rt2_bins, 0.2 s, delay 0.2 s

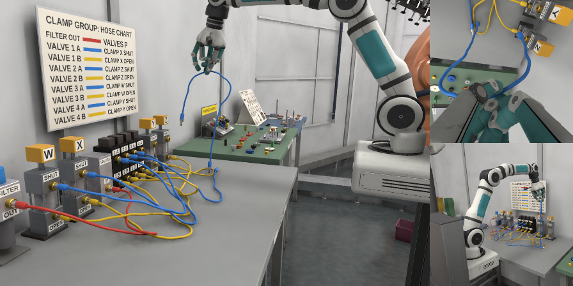R 699 -33 400, 27 -13 -95, 79 -54 29, 16, tips 0 -10 149, -20 6 93, 17 23 147, -6 8 148, 12 4 124. Base. Camera 160 1069 393, 40 -89 -22, -91 -41 1

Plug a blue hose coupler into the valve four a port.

0 128 129 129 128 128 127 253 128 128 128 128 128 128 128 128 128 128 128 128 128 128 128 128 128 128
